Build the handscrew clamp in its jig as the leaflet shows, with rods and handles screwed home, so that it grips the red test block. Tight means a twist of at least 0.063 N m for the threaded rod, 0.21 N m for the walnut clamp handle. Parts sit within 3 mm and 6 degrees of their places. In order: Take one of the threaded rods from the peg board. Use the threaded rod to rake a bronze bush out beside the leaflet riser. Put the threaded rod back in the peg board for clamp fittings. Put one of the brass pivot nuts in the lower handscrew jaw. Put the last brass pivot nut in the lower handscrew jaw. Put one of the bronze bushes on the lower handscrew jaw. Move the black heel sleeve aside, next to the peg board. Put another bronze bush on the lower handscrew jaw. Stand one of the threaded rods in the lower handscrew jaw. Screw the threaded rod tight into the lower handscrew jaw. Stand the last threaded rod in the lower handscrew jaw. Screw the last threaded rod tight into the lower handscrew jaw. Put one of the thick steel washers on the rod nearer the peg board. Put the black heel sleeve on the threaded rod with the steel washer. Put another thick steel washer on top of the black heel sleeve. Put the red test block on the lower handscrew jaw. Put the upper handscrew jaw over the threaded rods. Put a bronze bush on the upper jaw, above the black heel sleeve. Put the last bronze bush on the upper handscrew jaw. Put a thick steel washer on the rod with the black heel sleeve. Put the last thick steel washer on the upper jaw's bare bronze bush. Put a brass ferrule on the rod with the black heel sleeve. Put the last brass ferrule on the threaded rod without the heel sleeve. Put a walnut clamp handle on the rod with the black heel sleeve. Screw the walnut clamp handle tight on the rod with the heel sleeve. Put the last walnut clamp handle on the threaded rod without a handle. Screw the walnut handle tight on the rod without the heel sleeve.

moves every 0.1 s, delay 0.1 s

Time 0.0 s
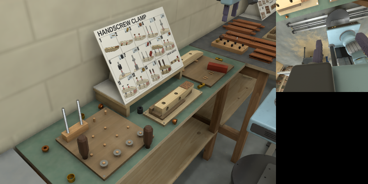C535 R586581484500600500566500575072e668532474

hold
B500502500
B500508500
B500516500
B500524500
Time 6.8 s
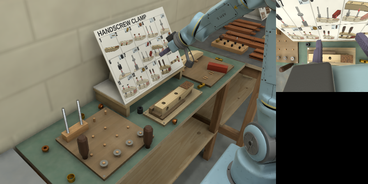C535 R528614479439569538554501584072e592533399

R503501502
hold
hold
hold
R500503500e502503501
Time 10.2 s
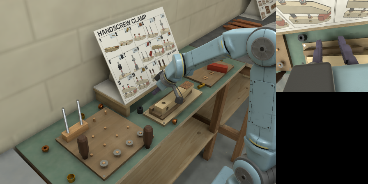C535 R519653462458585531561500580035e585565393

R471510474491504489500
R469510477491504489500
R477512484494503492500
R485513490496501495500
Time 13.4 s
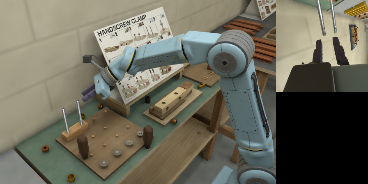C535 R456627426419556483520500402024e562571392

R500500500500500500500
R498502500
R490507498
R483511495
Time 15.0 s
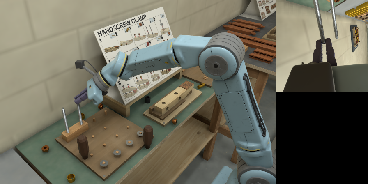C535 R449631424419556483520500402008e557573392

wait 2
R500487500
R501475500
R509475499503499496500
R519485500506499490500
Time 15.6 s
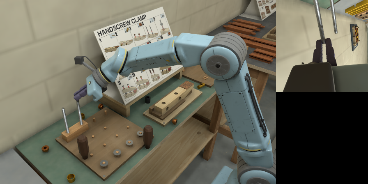C535 R450626424419556483520500402008e558573392

R532496499511498482500e511494481
R542506500514496477500e510494475
R546510501516496474500e509495477
R547511504517496473500e510496483
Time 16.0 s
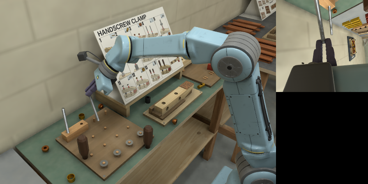C535 R463623423436576490525509404008e563570384

R545514508518496473500
R545516513519495472500
R540518518521493474500
R535520524523491476500
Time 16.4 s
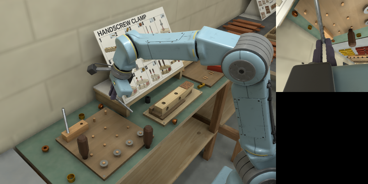C535 R483629427471595511537522410008e567568378

R532522529524490477500
R529524532524490478500
R524524530522491480500
R519525525518492483500
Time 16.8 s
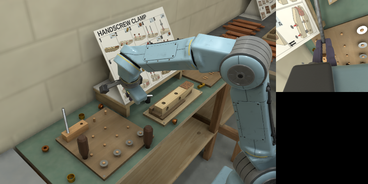C535 R497638439499591542559534427008e564569375

R512518516511495489500
R505507506
R501502500
hold
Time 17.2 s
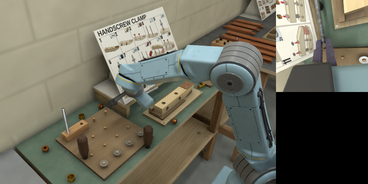C535 R502645446510581557570535438008e559571373

hold
hold
R500511500501500500500
R500521500
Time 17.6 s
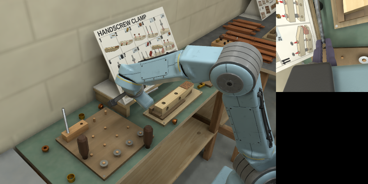C535 R502647446510581558570536438008e558572372

R499525500
R500522500
R500514499
R500505499500498499500
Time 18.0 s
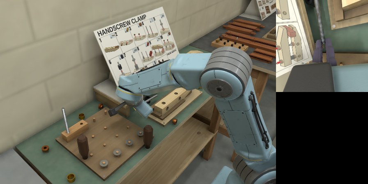C535 R502656446510581558570536438008e554574372

R497502501498488496500
R495502503497478492500
R497501502497474491500
R499500499497475491500
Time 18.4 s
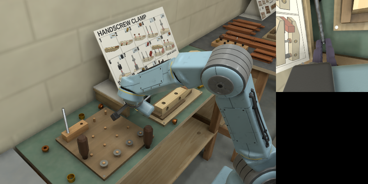C535 R501657447504582557585528455008e555573374

R500500499498485494500
R500501500499495498500
R499505501496499498500
R499508502493499496500
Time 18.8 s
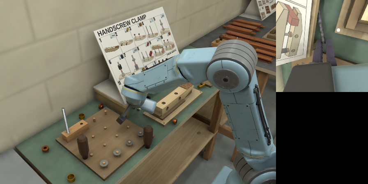C535 R501657446499584554594520471008e558572377

R498509503492499495500
R498506502493500496500
R499504501
R500502500499500499500
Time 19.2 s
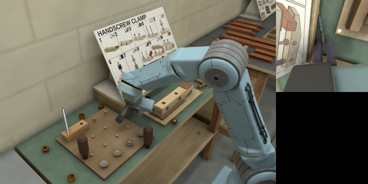C535 R500661447504589545595511470008e555573381

hold
R500500500
hold
R502500497
R504500494500501501500
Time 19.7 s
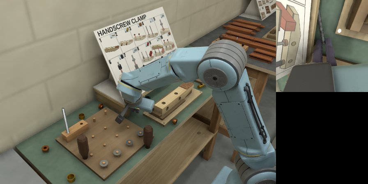C535 R500661447505589545595510470008e554574381

R501499497
R497500501500502501500
R497500503501508502500
R500499502502514504500
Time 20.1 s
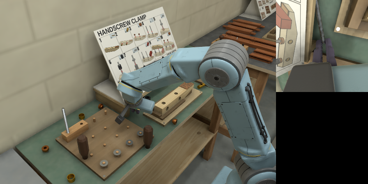C535 R500661447505589545593513464008e554574380

R503499501501516504500
R505499500501514502500
R503499499500508501500
R500500499500503500500
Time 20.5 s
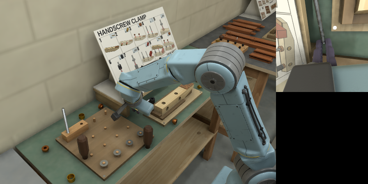C535 R501661447510589545584517448008e552575379

R500500501
hold
hold
hold
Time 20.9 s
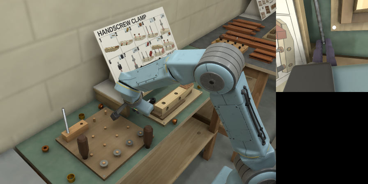C535 R501661447511589544583517447008e552575379

R499496500504499502500
R498493500508498503500
R499491500510498503500
R499492500509498503500
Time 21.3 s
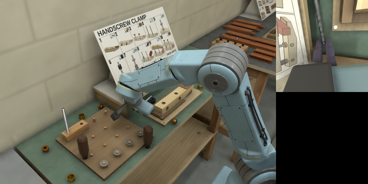C535 R501659447507585551584523450008e553574377

R500495499505498502500
R500498500502497500500
R501500501499489496500
R502500501498479492500
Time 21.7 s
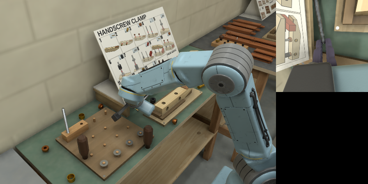C535 R501657447502583556588525459008e556573375

R503500502498474491500
R502500501498474490500
R502501502499474491500
R502501502500474493500
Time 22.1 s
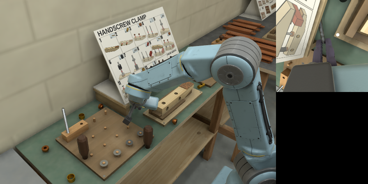C535 R502657448493584553599511497008e562570380

R501502503502473496500
R500502504503472499500
R500501504502474500500
R500500504501477501500
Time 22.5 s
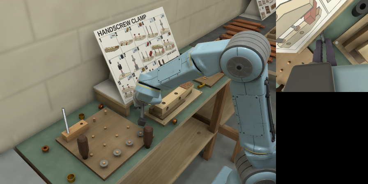C535 R502658449477584550594507533008e567568383

R499501504501478501500
R500501505503479500500
R500501505504480499500
R498504504504486496500
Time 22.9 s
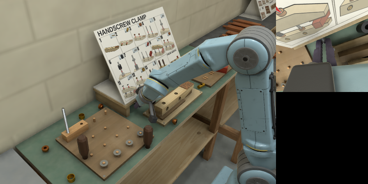C535 R502659451462583542578505562008e573567388

R497509505505495493500e483504498
R495512504504499494500
R495511504501501498500
R497508505499501501500
